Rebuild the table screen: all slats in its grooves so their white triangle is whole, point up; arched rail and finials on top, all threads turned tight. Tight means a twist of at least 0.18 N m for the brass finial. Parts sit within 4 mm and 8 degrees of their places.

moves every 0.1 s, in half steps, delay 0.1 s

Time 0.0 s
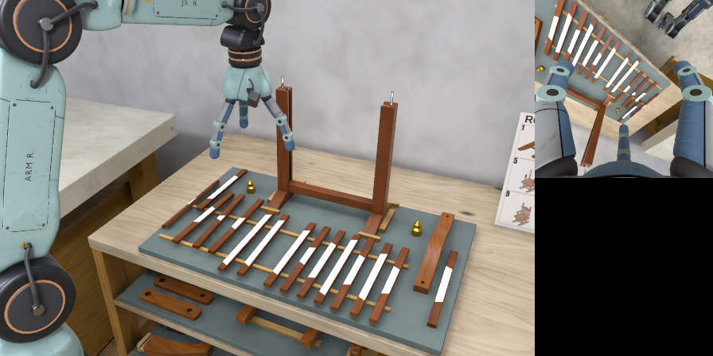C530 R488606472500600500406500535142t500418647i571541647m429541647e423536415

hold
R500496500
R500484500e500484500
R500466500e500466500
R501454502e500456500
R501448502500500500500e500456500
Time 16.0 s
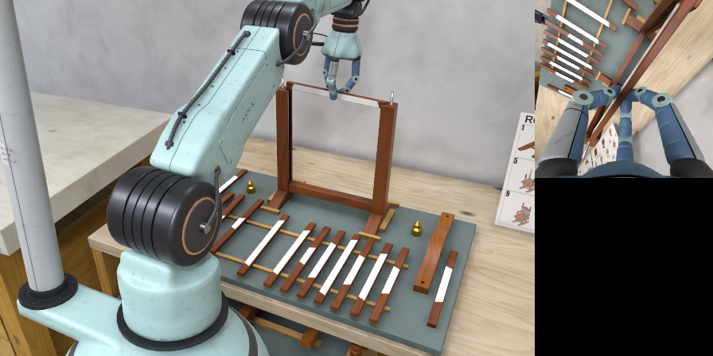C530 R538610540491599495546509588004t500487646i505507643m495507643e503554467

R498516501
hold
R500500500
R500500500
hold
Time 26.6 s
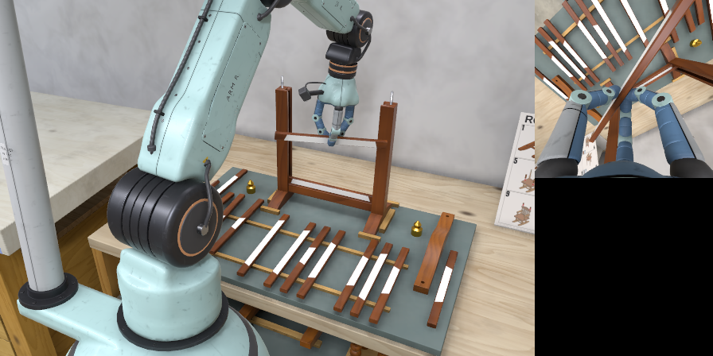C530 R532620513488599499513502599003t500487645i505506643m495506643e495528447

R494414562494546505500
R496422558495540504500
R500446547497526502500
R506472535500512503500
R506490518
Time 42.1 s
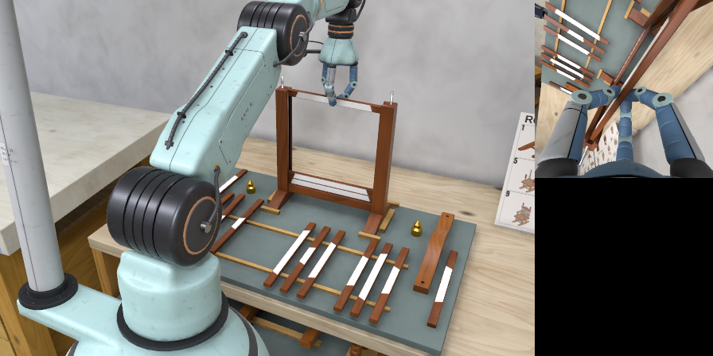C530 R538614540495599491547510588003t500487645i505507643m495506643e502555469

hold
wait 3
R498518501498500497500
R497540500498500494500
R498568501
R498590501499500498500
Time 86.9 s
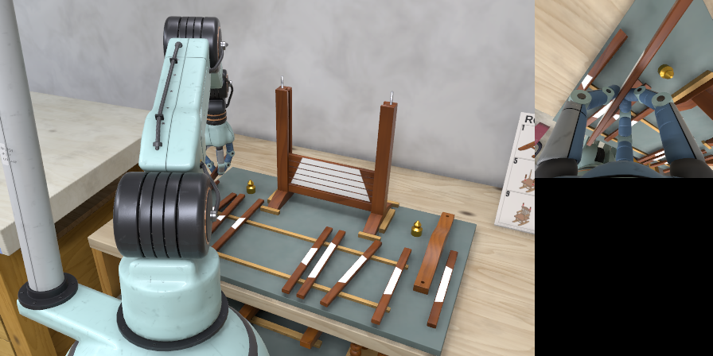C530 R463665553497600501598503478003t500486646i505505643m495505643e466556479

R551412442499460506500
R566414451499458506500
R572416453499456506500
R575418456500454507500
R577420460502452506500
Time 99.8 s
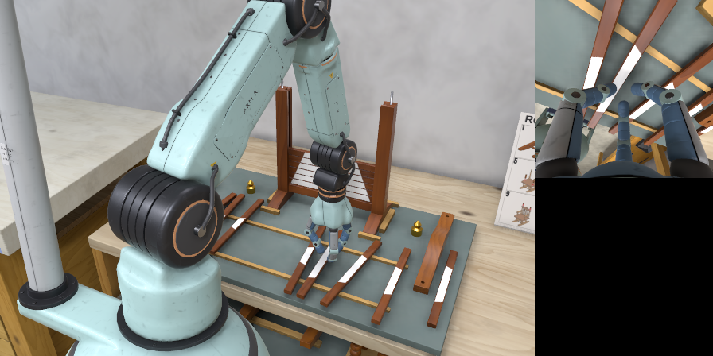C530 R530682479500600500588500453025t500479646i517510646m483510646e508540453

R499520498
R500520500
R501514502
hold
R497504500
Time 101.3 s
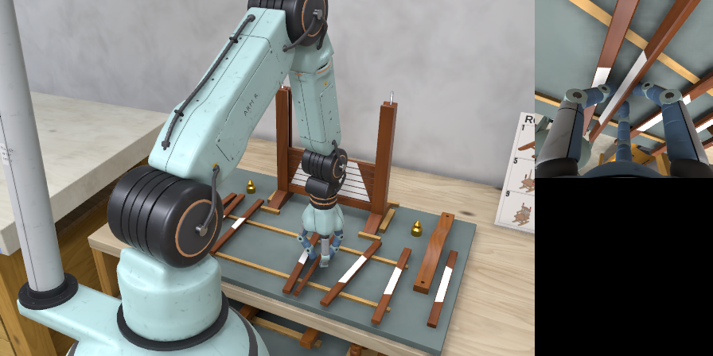C530 R526688481500600500588500453025t500479647i517510646m483510646e507544457

hold
Rt500505500i497498500m503498500
hold
Rt500505500i497498500m503498500
Rt500505500i497498500m504498500
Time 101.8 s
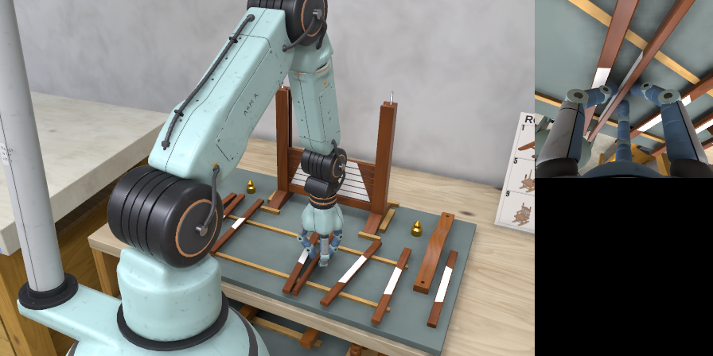C530 R526687481500600500588500453018t500483647i515509646m485509646e507544457

Rt500503500i497498500
Rt500499500i496497500m499500500
Ri496497500
Ri496497500
Rt500514494i487492491m515491492
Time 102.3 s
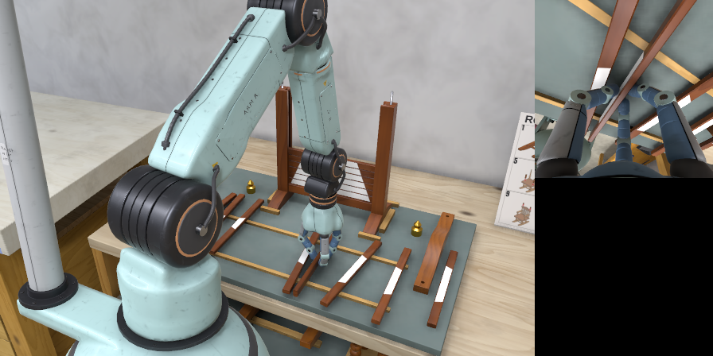C530 R526687481500600500588500453015t500483647i512508647m486508646e507544457

Rt500526486i474484479m529484480
Rt500533477i468480468m534480469
Rt500531479i472480472m528481473
Rm528481473
hold
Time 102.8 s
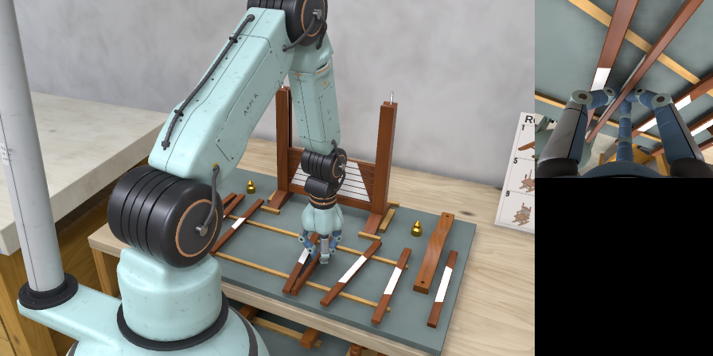C530 R526688481500600500588500453004t500487646i504507643m494507643e507544457

hold
R500480503
R500456507500498500500
R501426522500486503500
R503406538500472503500
R506398551501458504500
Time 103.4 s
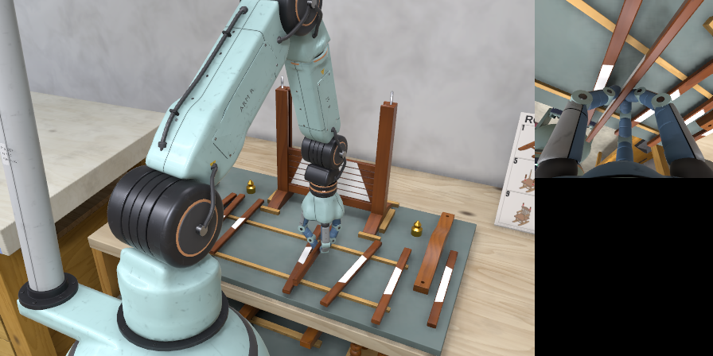C530 R526678483500600500590500457004t500487646i504507643m494507643e504538454

R505402554499450506500
R505408554500446507500
R505412554500444507500
R504416552500444507500
R504416552503442508500
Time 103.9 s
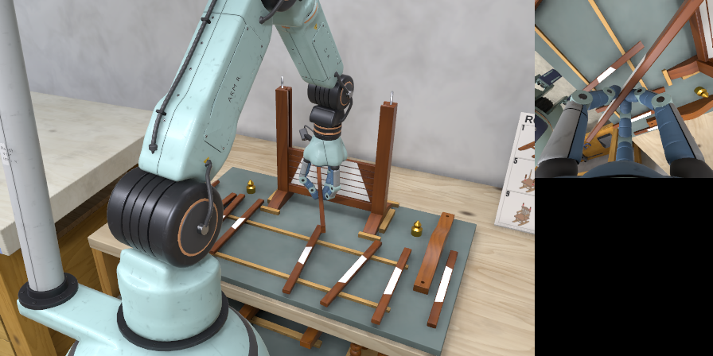C530 R527652498495600499600505503004t500487646i504507643m494507643e496528447

R506416551503442508500
R506414551503442508500
R504416552504442509500
R504416552506444508500
R505412554506446508500
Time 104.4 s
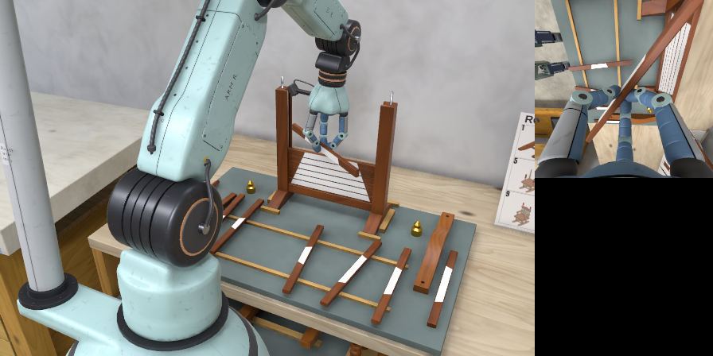C530 R528628512489599498583510555004t500487646i504507643m494507643e494527447

R506410555506446508500i474479473
R506412555506452505500
R507420552506460505500
R507446542504474505500
R508472531501488502500
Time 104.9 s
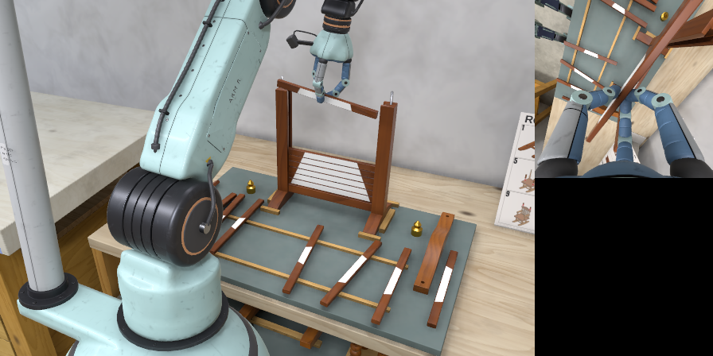C530 R530602527484599497545510589003t500487646i504507643m494507643e497535455

R506490518
hold
hold
hold
hold
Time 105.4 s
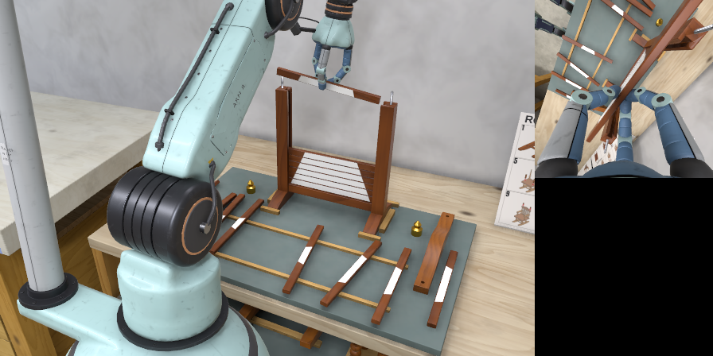C530 R531600531484599497543510590003t500487646i504507643m494507643e498538457

hold
hold
R517506530
R529512556
R528518554502500499500
R518516534505500496500
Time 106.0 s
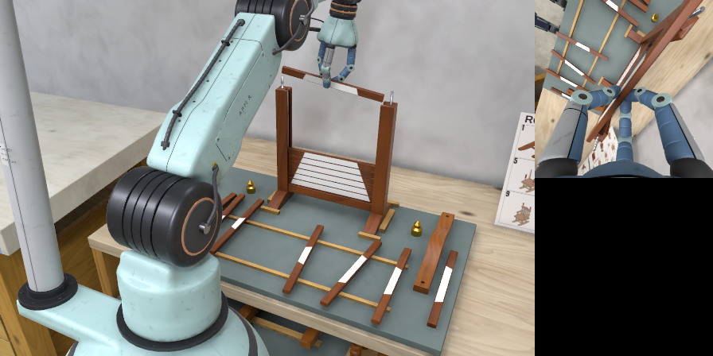C530 R535601538484599497543510590003t500487646i504507643m494507643e502548463

R508514514503500498500
R501514504500500500500
R502516503498500501500
R504518502497500500500
R504518499496500495500
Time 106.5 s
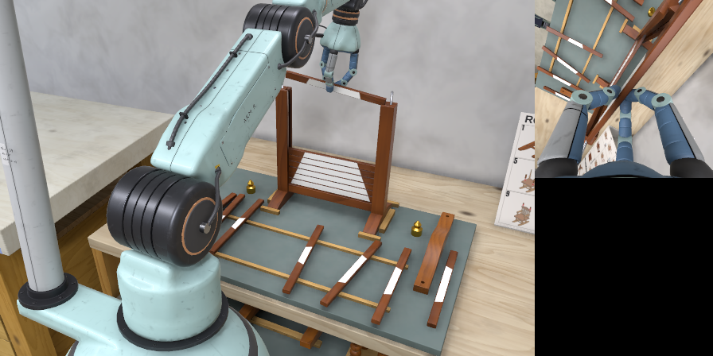C530 R537606541485599497543509590003t500487646i504507643m494507643e504557468

R503516498494500492500t500530479i472480472
R500516497493500490500
R500520500494500489500
R500524500496500491500
R500526500496500491500
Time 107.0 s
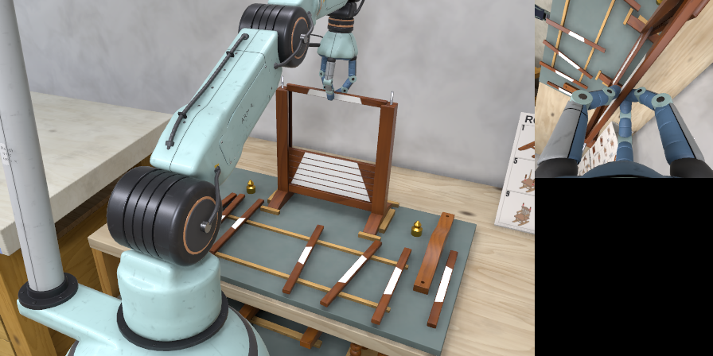C530 R537611541493599492544510589003t500487646i504507643m494507643e502557469

R498520501
hold
R500500500
hold
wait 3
R498514501
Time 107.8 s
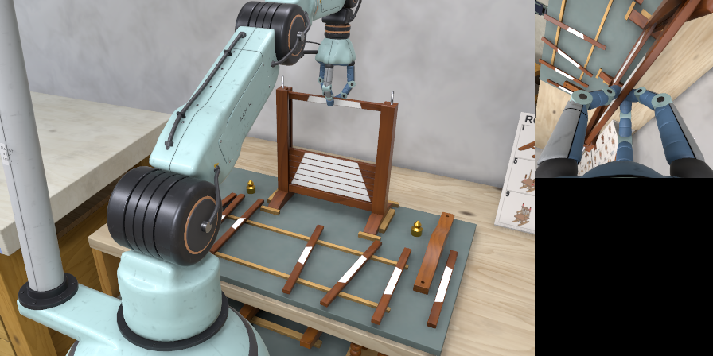C530 R537614541496599491544510589003t500487646i504507643m494507643e501556469

R498532501
R500558503
R501578502
R500588500
R500588500
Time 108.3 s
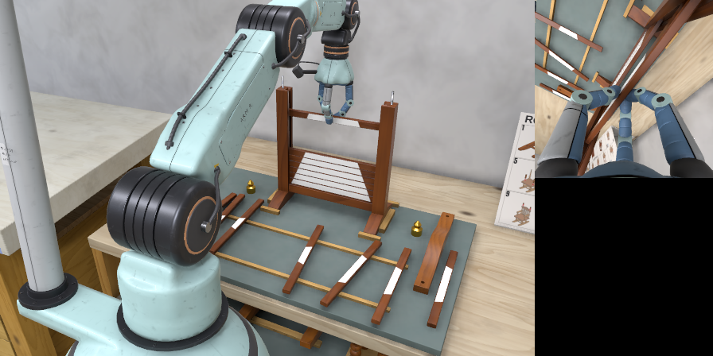C530 R537628541496599491544510589003t500487646i504507643m494507643e501557470

R500586500
R500578500
R500556500
R500536500500500500500t500524485i478484480m522484481
R500514500t500508496i492494495m508494495
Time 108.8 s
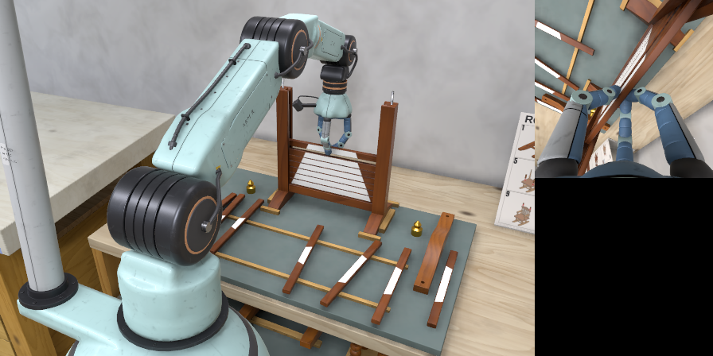C530 R537648541496599491544510589003t500487646i504507643m494507643e502563472

R500504500t500499500i501500500m499500500
Rt500497500i502501500m498501500
Rt500496500i504502500m496502500
hold
Rm498501500
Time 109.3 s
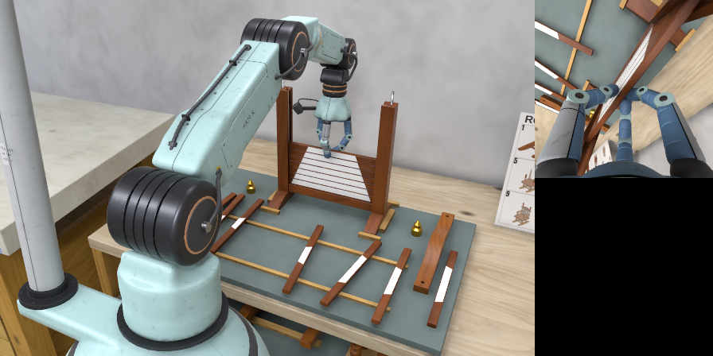C530 R537649541496599491544510589011t500482646i508509644m491508643e502563472

Ri505501501m497501501
Rt500499500i506501502m495501502
Rt500498500i507501502m494501502
Rm495501502
Ri503500501
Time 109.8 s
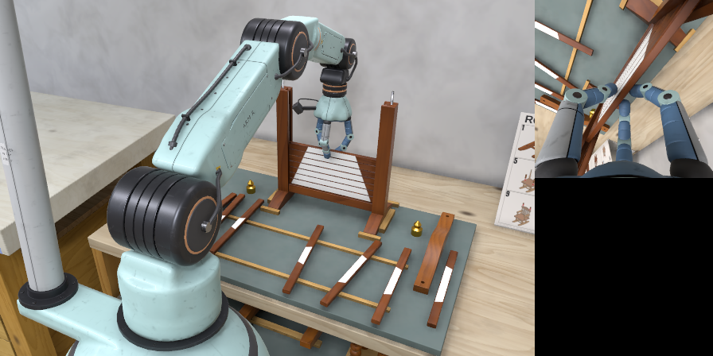C530 R537649541496599491544510589021t500480646i515510646m485510645e502563472

Ri502500501
R500498500
R500486500
R500472500
R500460500m499500500
R500456500
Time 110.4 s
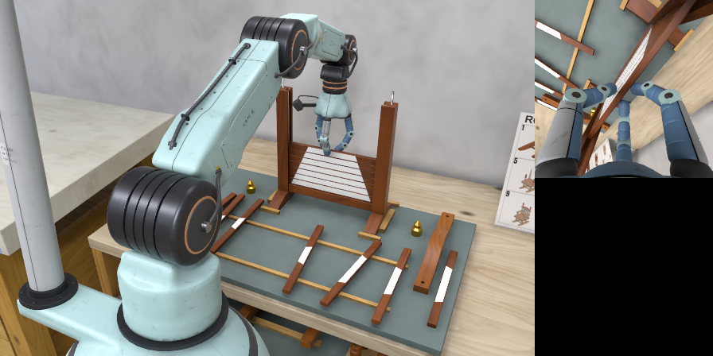C530 R537646541496599491544510589024t500480646i517510647m483510646e502562472

R500464497
R497474492
R489482478500502500500
R478488461500506500500
R466490431500516497500
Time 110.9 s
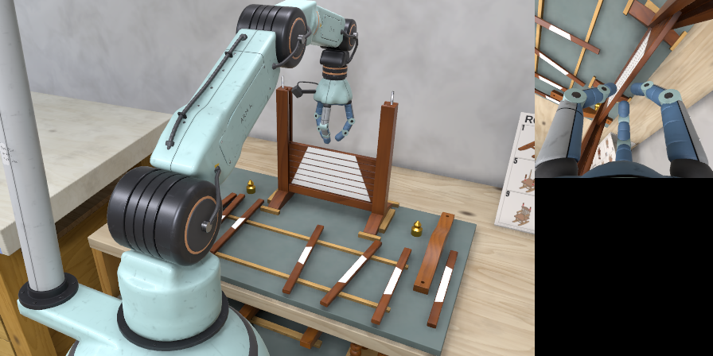C530 R535637538496599491545510589024t500480646i517510647m482510646e500552467

R458494404499528496500
R481506389499536496500
R513524385500542497500
R541540392500546497500
R557548402499550496500
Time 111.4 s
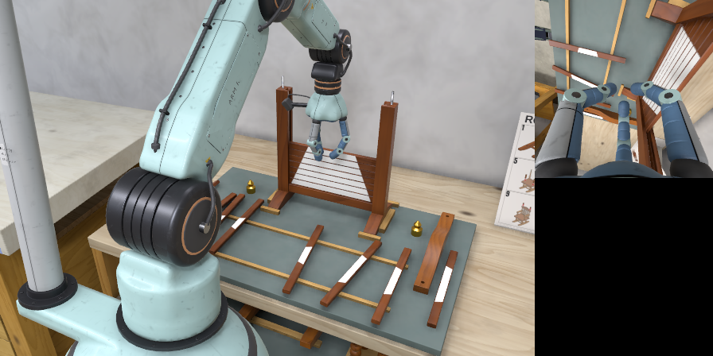C530 R531639513497600493568507573024t500480646i517510647m482510646e496533453

R567552410499552496500
R572552413501552494500
R575552416501552494500
R575552416502554496500
R574552419502552496500
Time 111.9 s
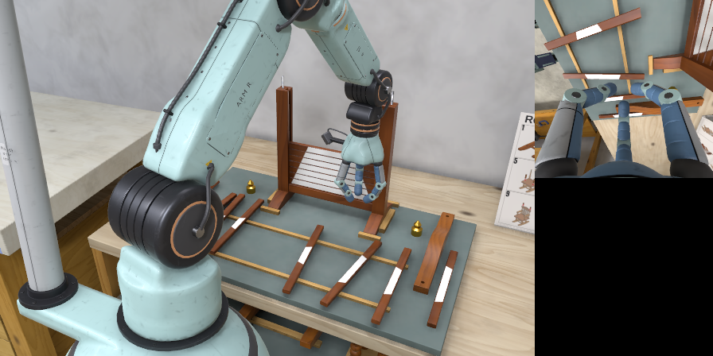C530 R549653488498600496595503532024t500480646i517510647m482510646e506532445

R576552418502552496500
R576554418502552496500
R576554418500550497500
R578554417500546497500
R576554418502542496500
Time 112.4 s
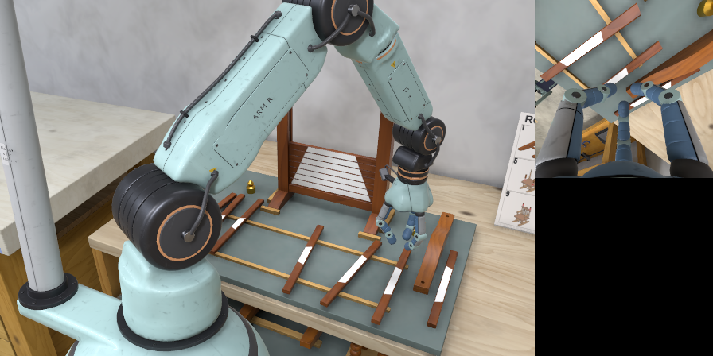C530 R570668466498600498598501483024t500480646i517510647m482510646e522540438

R570554423502536496500
R561550434500528497500
R540544457499518498500
R519534478
R507518492502502499500
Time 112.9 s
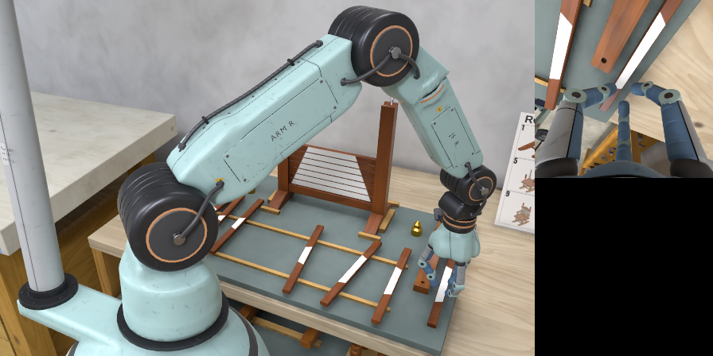C530 R588682447500600500589500454024t500480646i517510647m482510646e536552429

hold
hold
R498500501
hold
hold
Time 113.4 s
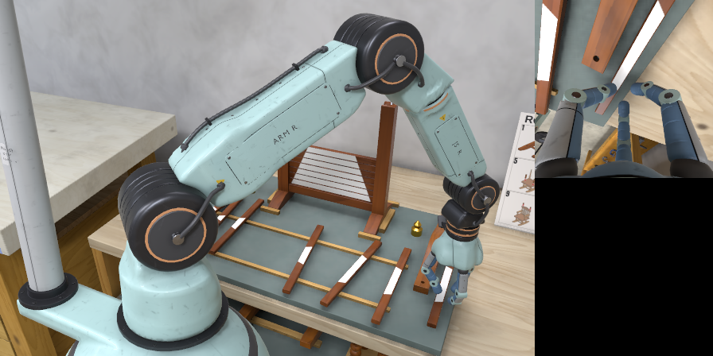C530 R588684446500600500588500453024t500480646i517510647m482510646e537554429

hold
R498510501
R497518500499498498500
R498518501
R498514501
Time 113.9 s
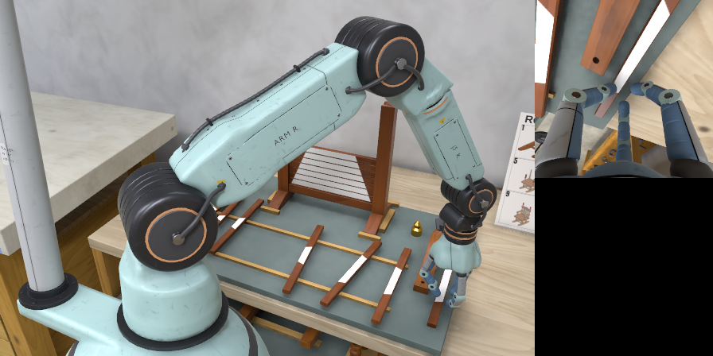C530 R588687446501600500589499454024t500480646i517510647m482510646e538555430

hold
hold
R494504502t500499501
R491506504
R488508507
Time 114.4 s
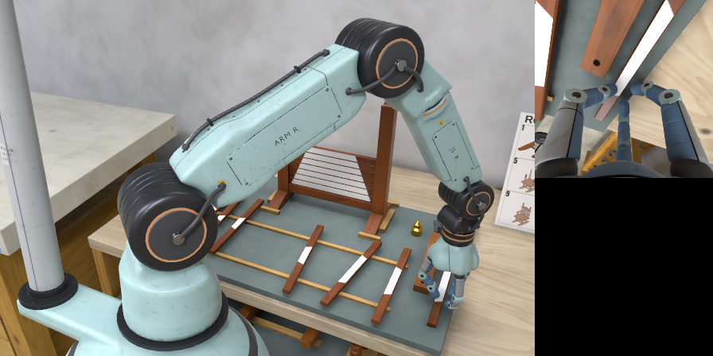C530 R587688447501600500589499454024t500481646i517510647m482510646e538556430

R488508507t500498501
R489508506t500498501
R489506506
R491504504
R494502502t500499500
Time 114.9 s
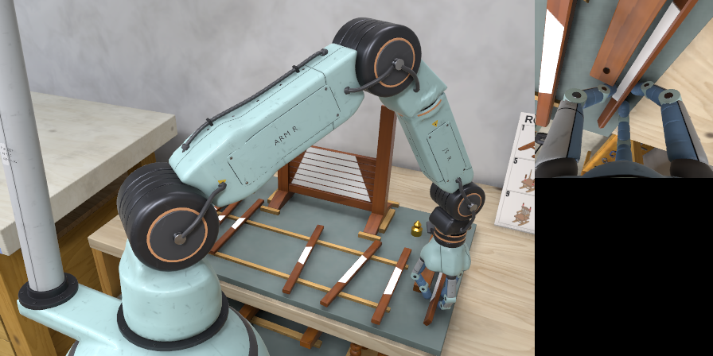C530 R584689448501600500589499454024t500480647i517510647m482510646e537556431

Rt500499500
R498502501
Rt500504500i496497500m504498500
hold
Rt500505500
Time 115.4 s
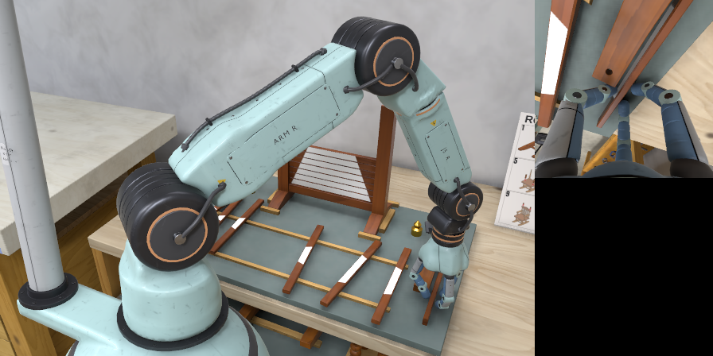C530 R584689449501600500589499454021t500482646i516511647m485509646e537555432

Rt500505500i495496499m504498500
Rt500505500i495496499m504498500
Rt500499500i495496499m504497500
Ri500499500m504496500
Rt500513494i486491492m514490492
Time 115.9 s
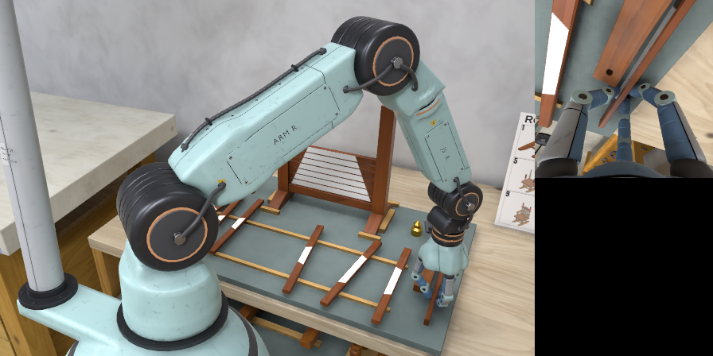C530 R584689449501600500589499454014t500484647i513508647m488508647e537555432

Rt500526485i473484479m526484479
Rt500533478i466479468m532480467
Rt500532478i472480473m527480472
Ri471480471m528480471
hold
